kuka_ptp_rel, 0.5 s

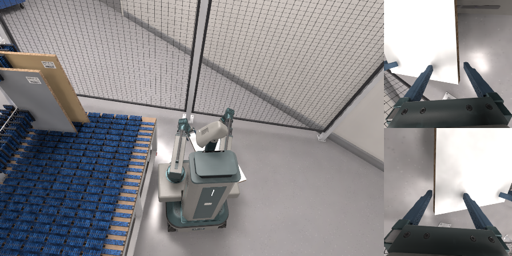R joints 17 62 78 16 -107 -30, 521 -243 276, -20 34 -92, -24 89 38, 80. L joints -11 9 9 23 -85 25, 461 -7 277, 0 -40 -91, -25 89 -39, 80. Torso joints 6. Camera -801 306 2076, 60 -14 -79, -10 -99 10

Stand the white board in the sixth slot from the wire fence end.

R: PTP_REL {A1 -0.01, A2 -4.2, A3 -4.3, A4 0.37, A5 -0.68, A6 0.21}
L: PTP_REL {A1 -1.30, A2 5.9, A3 6.0, A4 -0.19, A5 0.75, A6 0.98}
